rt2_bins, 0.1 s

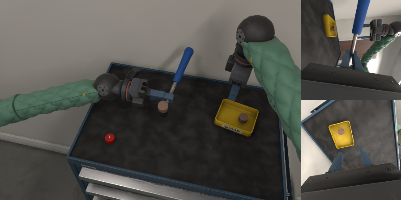R 792 -420 186, 0 0 -100, -100 8 0, 50. L 729 -236 138, 14 -99 0, -29 -4 96, 10. Camera 177 -386 817, 59 23 -77, 36 -93 0

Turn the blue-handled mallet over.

0 127 130 130 128 129 127 138 129 128 126 128 138 128 255
